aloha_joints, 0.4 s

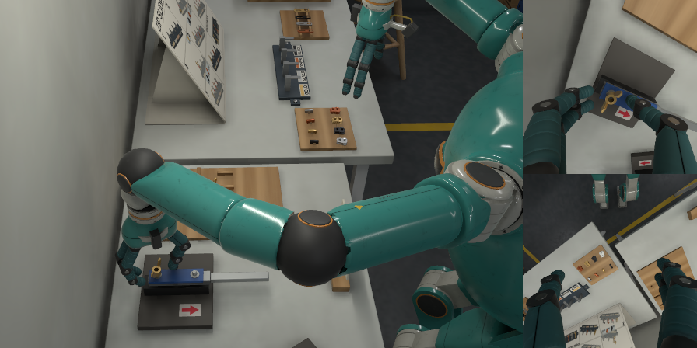R joints 126 50 -50 113 116 -111 10, 368 -53 242, 0 0 -100, 0 100 0, 126, tips 0 -75 146, 12 74 147, -12 74 147. L joints 126 92 -105 83 -72 80 -113, 537 462 74, 0 0 -100, -61 -79 0, 45, tips 0 32 145, 12 -31 146, -12 -30 147. Torso joints 363. Camera 79 996 971, 32 -65 -69, -88 -47 3
[2.200, 1.606, -1.830, 1.453, -1.256, 1.399, -1.980, 0.36, 0.000, 0.032, 0.145, 0.012, -0.031, 0.146, -0.012, -0.030, 0.147, 2.203, 0.871, -0.879, 1.980, 2.026, -1.935, 0.171, 1.00, 0.000, -0.075, 0.146, 0.012, 0.074, 0.147, -0.012, 0.074, 0.147, 0.363]

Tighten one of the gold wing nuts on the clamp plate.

[2.203, 1.605, -1.834, 1.456, -1.254, 1.394, -1.109, 0.36, 0.000, 0.032, 0.145, 0.012, -0.031, 0.146, -0.012, -0.030, 0.147, 2.200, 0.871, -0.879, 1.981, 2.025, -1.933, 0.170, 1.00, 0.000, -0.075, 0.146, 0.012, 0.074, 0.147, -0.012, 0.074, 0.147, 0.364]
